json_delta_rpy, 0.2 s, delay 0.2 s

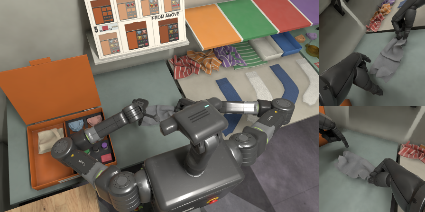R 384 -144 841, -4 50 -86, 100 9 0, 0, tips 14 42 126, 16 53 126, 6 45 63, -10 43 56, -22 42 51. L 413 36 884, 3 -1 -100, -82 57 -3, 67, tips 15 10 124, 15 -100 125, 6 -44 75, -10 -40 66, -21 -39 60. Base. Camera -114 215 1901, 46 -23 -86, -34 -94 7

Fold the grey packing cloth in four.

{"right": {"grip": 0.01}, "left": {"position": {"x": 1.4, "y": -0.9, "z": -2.6}, "rotation": {"roll": 0.0, "pitch": 0.0, "yaw": 1.8}, "grip": 0.41, "thumb": {"thumb_x": 0.1, "thumb_y": -6.4, "thumb_z": 0.5}, "index": {"index_x": -0.1, "index_y": 8.5, "index_z": 0.2}}}
